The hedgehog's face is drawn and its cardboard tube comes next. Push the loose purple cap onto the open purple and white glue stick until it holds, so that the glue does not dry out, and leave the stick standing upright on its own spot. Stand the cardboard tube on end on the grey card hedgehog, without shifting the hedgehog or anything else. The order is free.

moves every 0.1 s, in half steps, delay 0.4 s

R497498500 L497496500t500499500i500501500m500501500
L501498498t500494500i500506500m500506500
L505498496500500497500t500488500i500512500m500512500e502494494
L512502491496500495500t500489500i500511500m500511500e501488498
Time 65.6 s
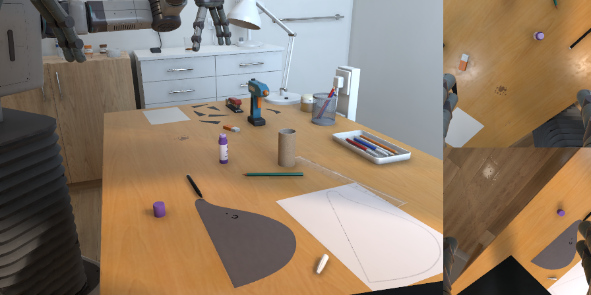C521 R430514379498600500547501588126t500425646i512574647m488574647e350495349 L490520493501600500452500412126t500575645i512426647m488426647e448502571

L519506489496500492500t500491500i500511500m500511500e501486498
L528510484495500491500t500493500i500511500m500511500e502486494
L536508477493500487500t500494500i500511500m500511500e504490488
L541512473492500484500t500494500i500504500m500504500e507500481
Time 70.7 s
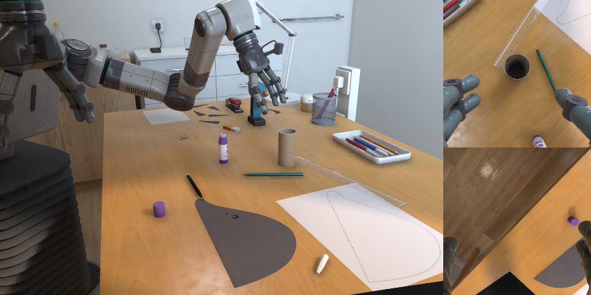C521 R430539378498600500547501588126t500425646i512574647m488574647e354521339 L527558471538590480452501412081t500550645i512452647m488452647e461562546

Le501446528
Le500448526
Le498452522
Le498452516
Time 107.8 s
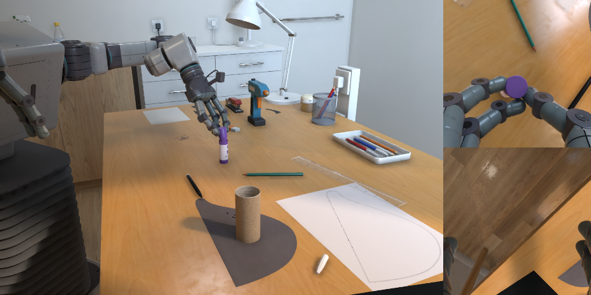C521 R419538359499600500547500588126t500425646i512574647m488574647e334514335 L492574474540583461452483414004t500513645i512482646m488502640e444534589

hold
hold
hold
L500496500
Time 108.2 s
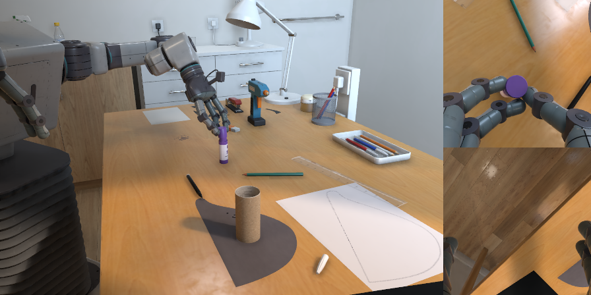C521 R419538359499600500547500588126t500425646i512574647m488574647e334514335 L492574474540583461452483414004t500513645i512482646m488502640e444534589

hold
L500496500
hold
hold
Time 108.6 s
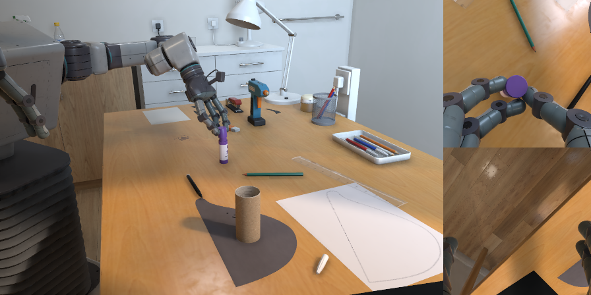C521 R419538359499600500547500588126t500425646i512574647m488574647e334514335 L493574474540583461452483414004t500513645i512482646m488502640e444534589

hold
L499496502500500497500
hold
L497498500498500496500
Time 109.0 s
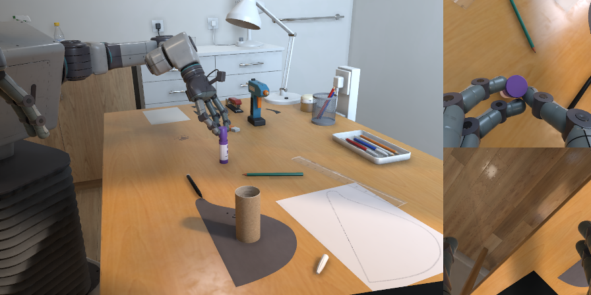C521 R419538359499600500547500588126t500425646i512574647m488574647e334514335 L493574474540583461452483414004t500513645i512482646m488502640e444534589

hold
L497498500498500496500
L499498502496500495500
L499500502496500495500
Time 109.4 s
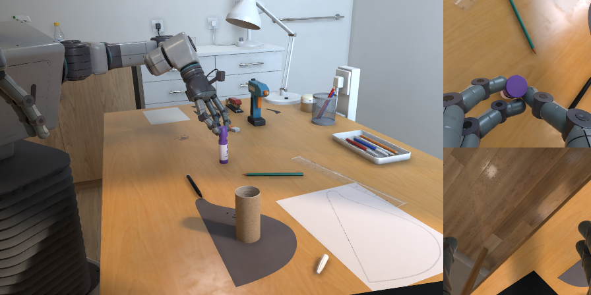C521 R419538359499600500547500588126t500425646i512574647m488574647e334514335 L493574473542582460451483414004t500513645i512482646m488502640e444534589

L497498500
L497498500500500497500
hold
L499498502498500499500
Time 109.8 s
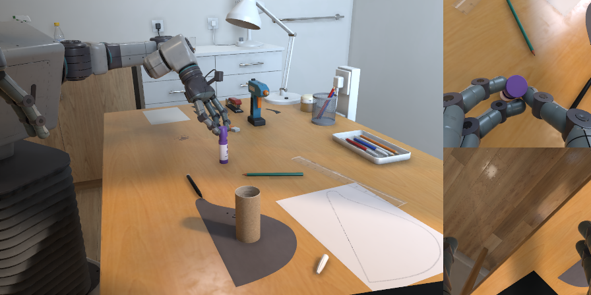C521 R419538359499600500547500588126t500425646i512574647m488574647e334514335 L493574474545579459451483415004t500513645i512482646m488502640e443534590

hold
hold
hold
L497498500500500497500
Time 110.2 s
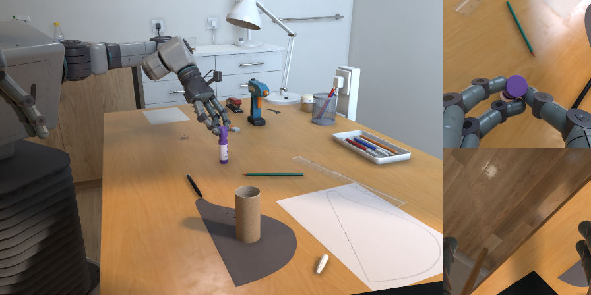C521 R419538359499600500547500588126t500425646i512574647m488574647e334514335 L493574474546579458451483415004t500513645i512482646m488502640e442535590

L497498500498500496500
L496498502496500495500
L495498504496500495500
L495498504498500496500
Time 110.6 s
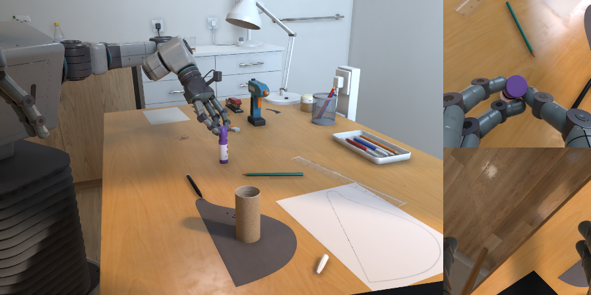C521 R419538359499600500547500588126t500425646i512574647m488574647e334514335 L493574473546578458451484415004t500513645i512482646m488502640e442535591

hold
L497498500498500499500
hold
L499500502
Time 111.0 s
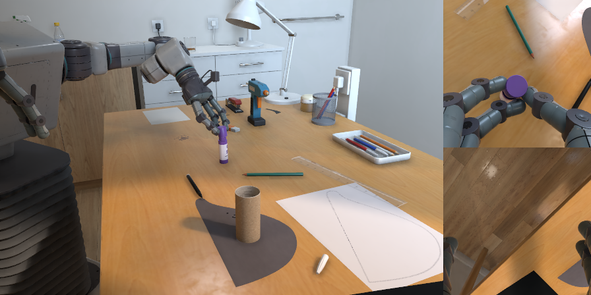C521 R419538359499600500547500588126t500425646i512574647m488574647e334514335 L492574474549576457450484415004t500513645i512482646m488502640e440535592

hold
hold
hold
L497498500
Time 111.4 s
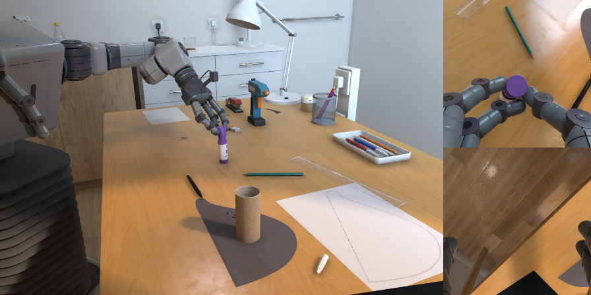C521 R419538359499600500547500588126t500425646i512574647m488574647e334514335 L492574474549575456450483415004t500513645i512482646m488502640e440535592

L497496500
hold
L499494502
hold
hold
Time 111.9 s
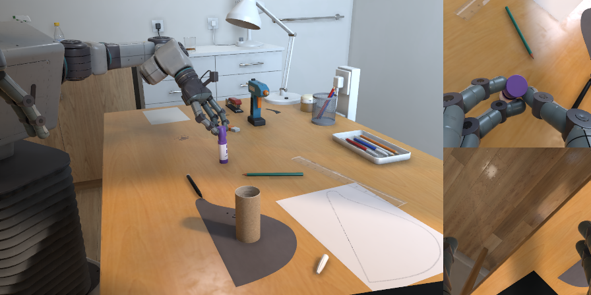C521 R419538359499600500547500588126t500425646i512574647m488574647e334514335 L492574474549575456450483415004t500513645i512482646m488502640e440535592

L498496499
hold
hold
L499498502
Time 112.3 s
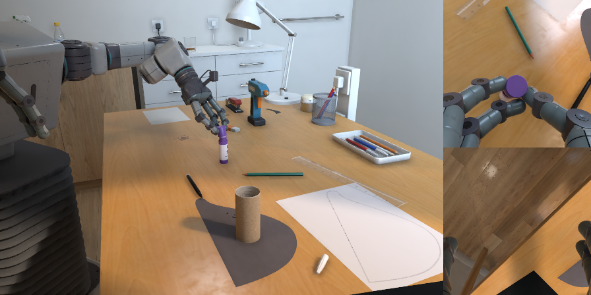C521 R419538359499600500547501588126t500425646i512574647m488574647e334514335 L492574474549575456450483415004t500513645i512482646m488502640e440535593

hold
L499500502
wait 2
L499498502
hold
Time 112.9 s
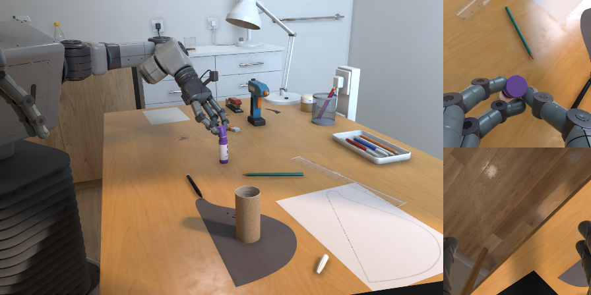C521 R419538359499600500547501588126t500425646i512574647m488574647e334514335 L492574474549575456450483415004t500513645i512482646m488502640e440535592

hold
L500496500
L503498500
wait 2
L498496499
hold
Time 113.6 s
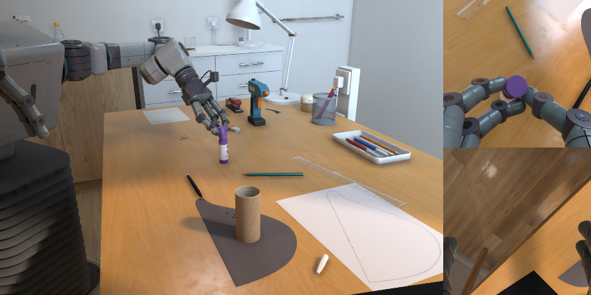C521 R419538359499600500547500588126t500425646i512574647m488574647e334514335 L493574474549575456450483415004t500513645i512482646m488502640e440535592

hold
hold
hold
hold
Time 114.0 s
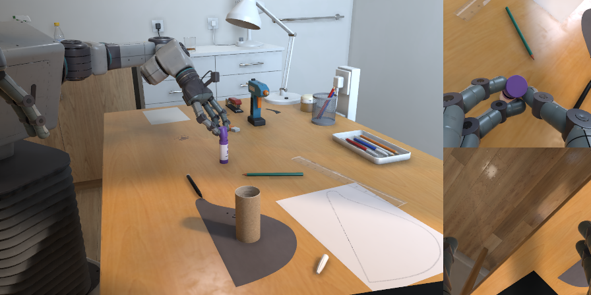C521 R419538359499600500547501588126t500425646i512574647m488574647e334514335 L493574474549575456450483415004t500513645i512482646m488502640e441535592

L499496502502500501500
L499496502502500504500
L498496499501500506500
L498496499501500506500
L500498500502500504500
L502498501502500504500
L502498501501500506500
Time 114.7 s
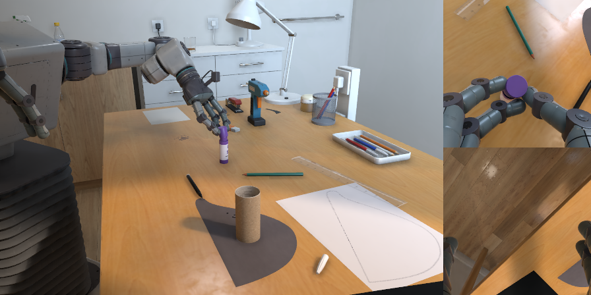C521 R419538359499600500547501588126t500425646i512574647m488574647e334514335 L493574474548577457450483415004t500513645i512482646m488502640e441535591

L499496502501500506500
L499496502502500504500
L500498500502500504500
L500498500501500506500
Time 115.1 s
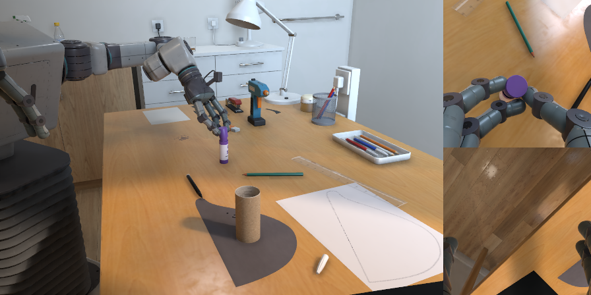C521 R419538359499600500547501588126t500425646i512574647m488574647e334514335 L493574474544579458451482415004t500513645i512482646m488502640e442535591

L498496499501500506500
L497496500
L497498500500500503500
L499500502502500504500
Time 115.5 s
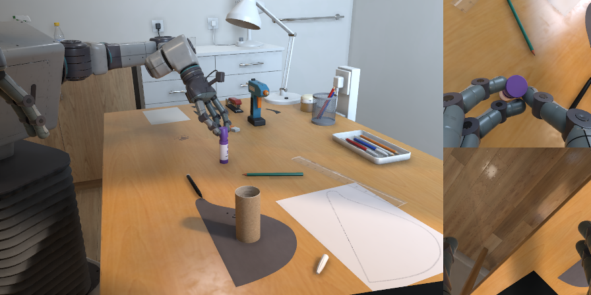C521 R419538359499600500547501588126t500425646i512574647m488574647e334514335 L493575474541581458452481415004t500513645i512482646m488502640e443534590

L499498502
L497498500
L497498500
hold
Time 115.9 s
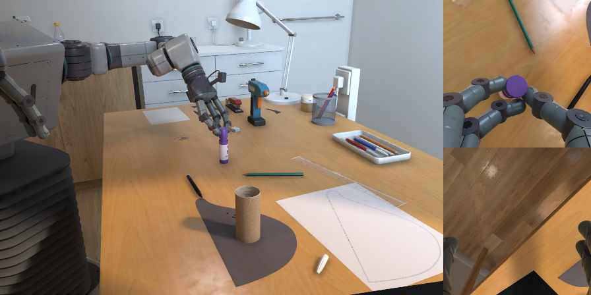C521 R419538359499600500547501588126t500425646i512574647m488574647e334514335 L493575473539582459452480415004t500513645i512482646m488502640e444534589

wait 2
L499498502499500502500
hold
L497498500
L497500500502500501500
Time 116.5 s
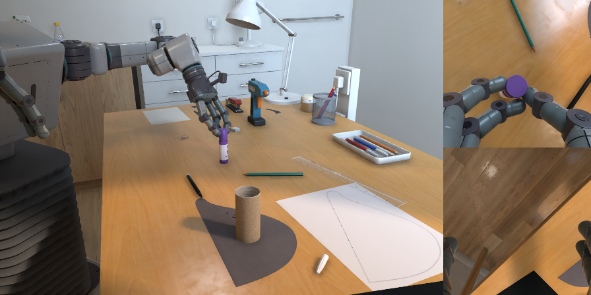C521 R419538359499600500547500588126t500425646i512574647m488574647e334514335 L493575473538583459452480414004t500513645i512482646m488502640e444534589

hold
L499500502499500502500
L498502503
L498502503
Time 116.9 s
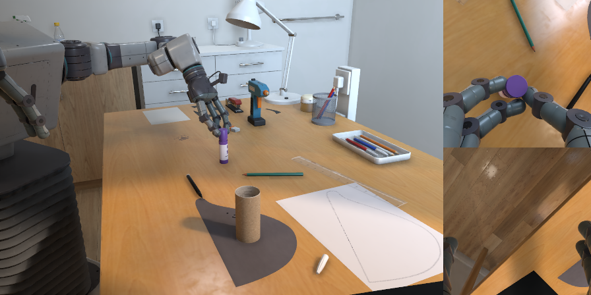C521 R419538359499600500547501588126t500425646i512574647m488574647e334514335 L493575474537583459453479414004t500513645i512482646m488502640e444534589

L499502502
L499504502
L497506500
L497508500
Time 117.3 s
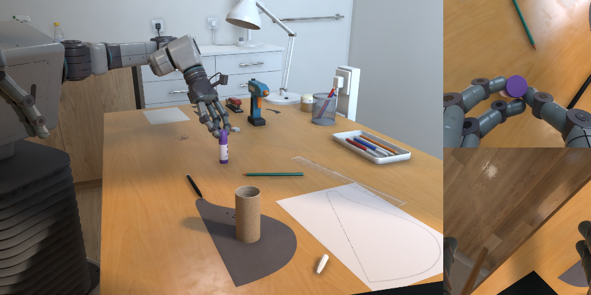C521 R419538359499600500547501588126t500425646i512574647m488574647e334514335 L493576474537583459453479415004t500513645i512482646m488502640e443535589

hold
L499508502
Lt500481491i500527487
L500508500
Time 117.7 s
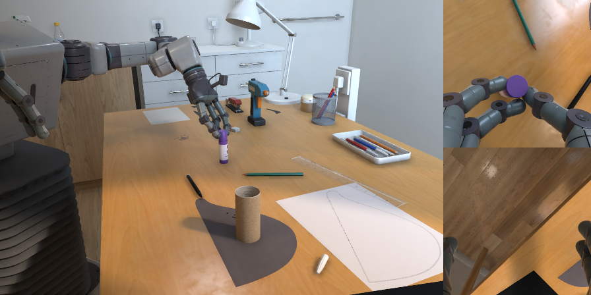C521 R419538359499600500547500588126t500425646i512574647m488574647e334514335 L493576474537583459453479415004t500514645i512482646m488502640e443535589

hold
hold
L499508502
L498510503
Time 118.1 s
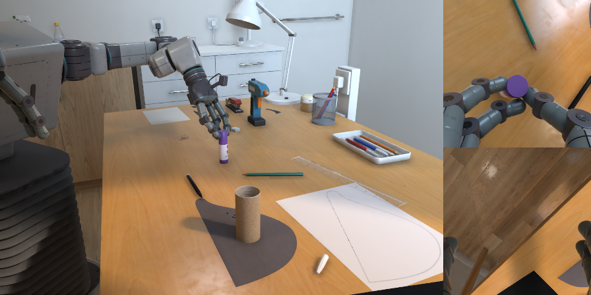C521 R419539359499600500547500588126t500425646i512574647m488574647e334514335 L493577474537583459452479415004t500514645i512482646m488502640e443535589

L498512503
hold
L497514500
hold
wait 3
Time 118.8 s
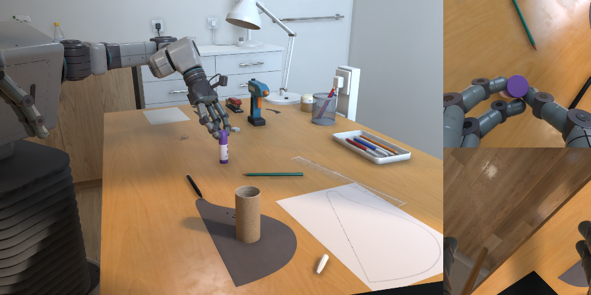C521 R419539359499600500547500588126t500425646i512574647m488574647e334514335 L493577474538583458452479415004t500514645i512483646m488502640e443535590

L498508503
L496506502
L497504500
L497500500
L496498502
L496496502
L499494502
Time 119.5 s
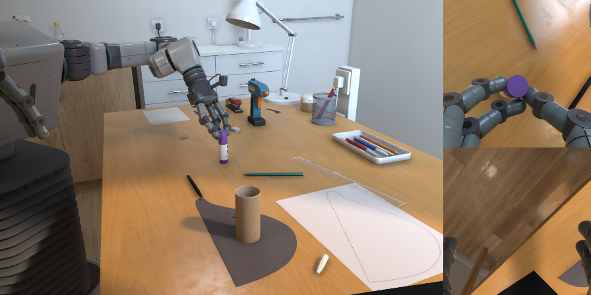C521 R419539359499600500547500588126t500425646i512574647m488574647e334514335 L493577474537583459453479415004t500514645i512483646m488502640e443535589

L500490500
L500490500
L497492500
L497494500
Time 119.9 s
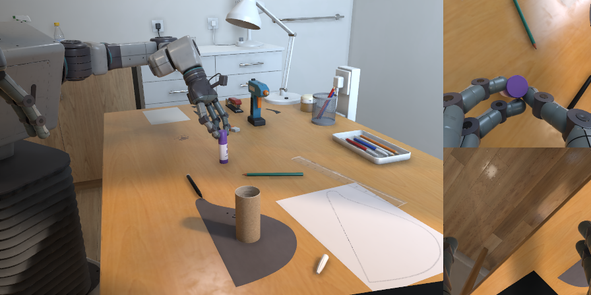C521 R419538359499600500547501588126t500425646i512574647m488574647e334514335 L493576474537583459453479415004t500514645i512482646m488502640e443535590

hold
L499496502
hold
hold
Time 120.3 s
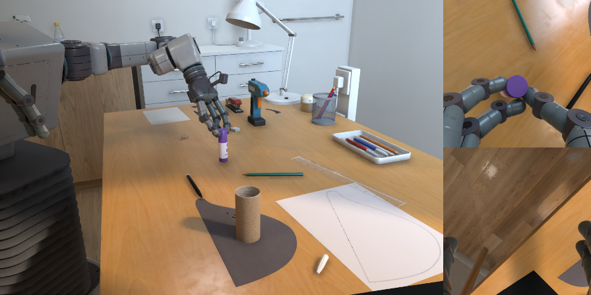C521 R419538359499600500547500588126t500425646i512574647m488574647e334514335 L493575474537583459453479414004t500514645i512482646m488502640e443534589

Li500526488
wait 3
L497500500
L497502500
L497502500
L498502499
L498502499
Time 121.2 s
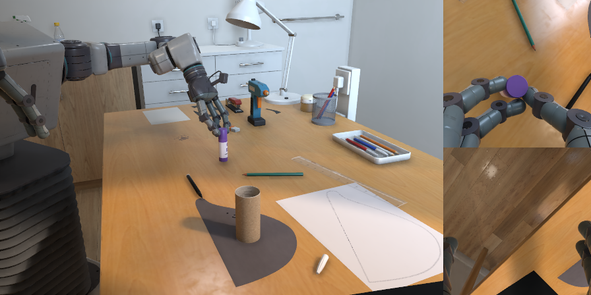C521 R419538359499600500547501588126t500425646i512574647m488574647e334514335 L493575474537583459453479415004t500514645i512482646m488502640e443534589

L499502502
hold
L499500502
hold
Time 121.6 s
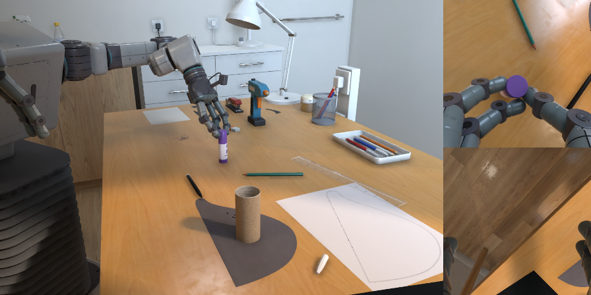C521 R419538359499600500547501588126t500425646i512574647m488574647e334514335 L493576474537583459453479415004t500514645i512482646m488502640e443535589

hold
Lt500490496i500514495
Lt500499500i500501500
Lt500501500i500499500m500499500
Lt500502500i500499500m500498500
Li500499500m500497501
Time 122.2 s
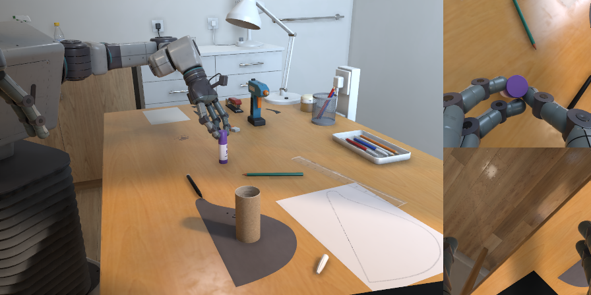C521 R419538359499600500547500588126t500425646i512574647m488574647e334514335 L493576474537583459453479415005t500514645i512482646m488502640e443535589

Lt500502500i500498500m500496501
Lt500509500i500491500m500483504
Lt500515499i500486500m500477505
Lt500515500i500485500m500475505
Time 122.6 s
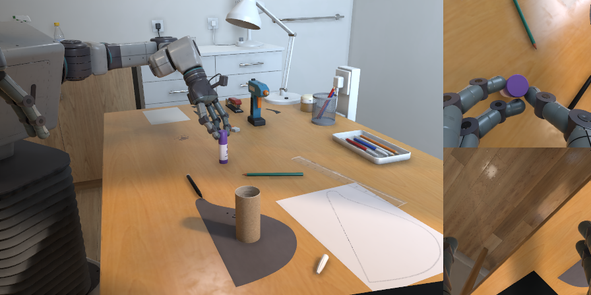C521 R419539359499600500547501588126t500425646i512574647m488574647e334514335 L493577474537583459453479415009t500517646i512480646m488501640e443535589

Lt500510500i500492500m500481503
Li500498500m500488502
Li500502500
Lm500497500
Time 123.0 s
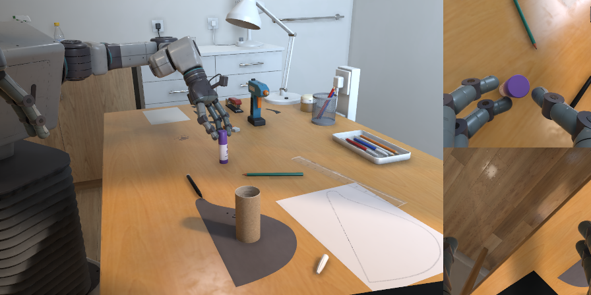C521 R419538359499600500547501588126t500425646i512574647m488574647e334514335 L493577474537583459453479415039t500530646i512468647m488480645e443535589

Lm500498500
hold
hold
L497492500t500505500i500495500m500494500
L497488500t500511500i500490500m500489500
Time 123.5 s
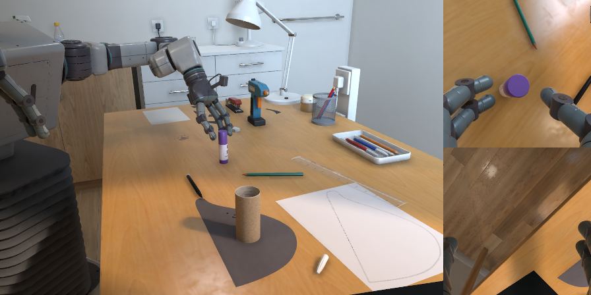C521 R419538359499600500547501588126t500425646i512574647m488574647e334514335 L493577474537583459453479415050t500534646i512466647m488467647e443535589

L496478502t500515500i500485500m500484500
L496470505t500517500i500482500m500482500
L496460505t500518500i500482500m500482500
L496454505502500501500e506486495
L498448506504500501500e510482490
L501444508506500499500
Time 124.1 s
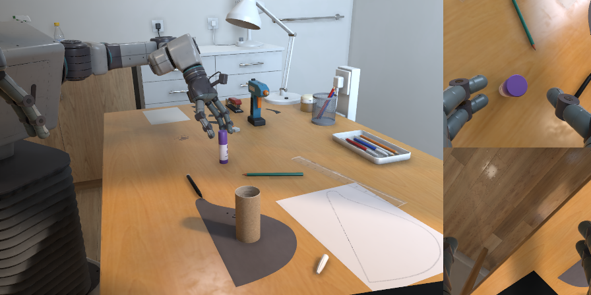C521 R419538359499600500547501588126t500425646i512574647m488574647e334514335 L493574474537583459453479415075t500547646i512455647m488455647e443534590

L505442514507500501500
L507444518509500502500
L508444516512500501500i500499500
L506444515512500501500
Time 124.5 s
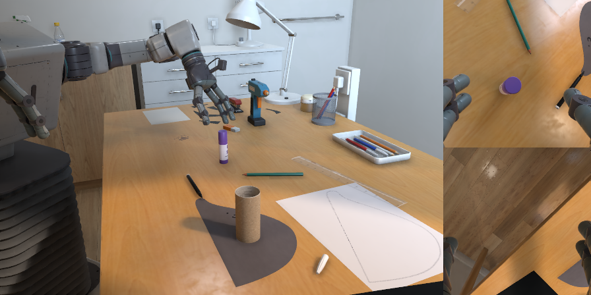C521 R419539359499600500547501588126t500425646i512574647m488574647e334514335 L492564475537584460453480414104t500561646i512440647m488440647e444531589

L506448515510498503500
L506450515509498502500
L503460512507500501500
L501468508507500501500
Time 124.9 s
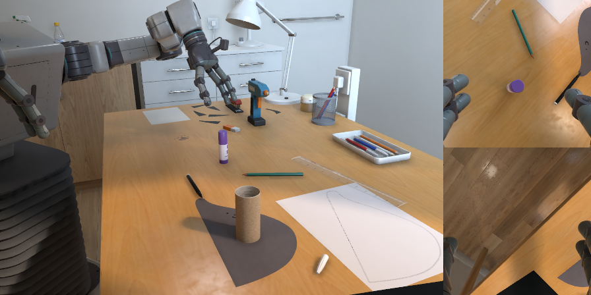C521 R419538359499600500547501588126t500425646i512574647m488574647e334514335 L494551479536587467453487413105t500562646i512440647m488440647e446528586

L501478506
L502484504503500500500
hold
hold
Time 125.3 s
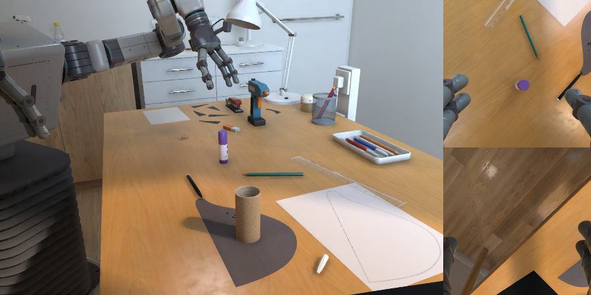C521 R419538359499600500547501588126t500425646i512574647m488574647e334514335 L496542482535590473454491412105t500562646i512439647m488440647e449525583

hold
hold
hold
hold
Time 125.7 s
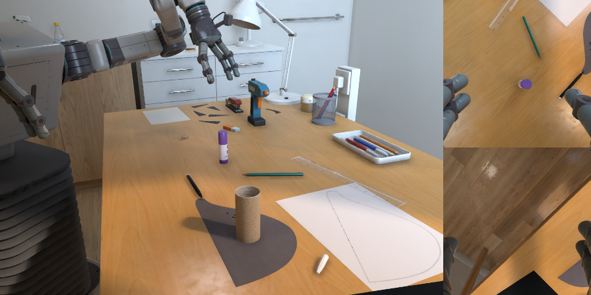C521 R419538359499600500547501588126t500425646i512574647m488574647e334514335 L496540482535590474454493412105t500562646i512439647m488440647e449524582

hold
hold
hold
hold
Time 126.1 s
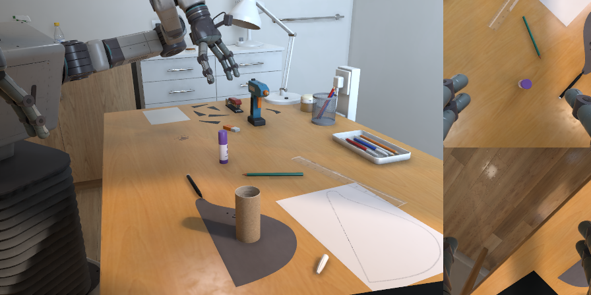C521 R419538359499600500547500588126t500425646i512574647m488574647e334514335 L496540482535590474454493412105t500562646i512439647m488440647e449524582

hold
hold
hold
hold
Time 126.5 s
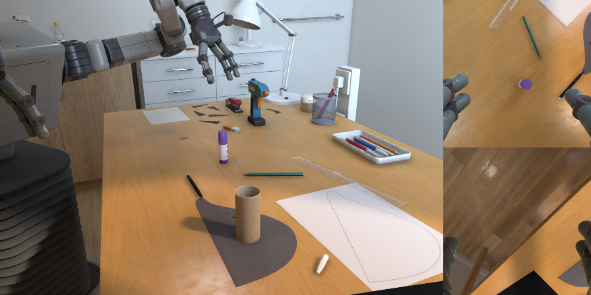C521 R419538359499600500547500588126t500425646i512574647m488574647e334514335 L496540482535590474454493412105t500562646i512439647m488440647e449524582

done
